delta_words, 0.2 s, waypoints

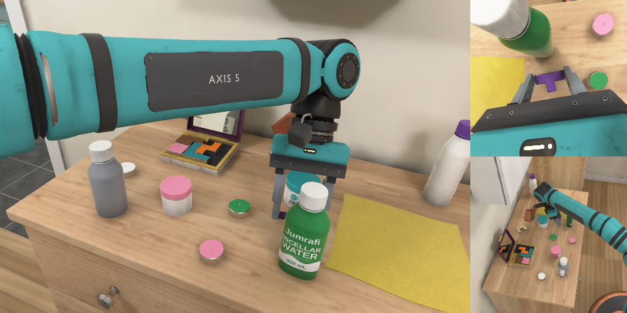R 117 356 397, -9 92 -37, -97 0 22, 58. Camera 404, 3 54 84, 100 -5 0

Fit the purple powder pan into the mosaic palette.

R left 11 up 15 away 13 ccw 5 close 5
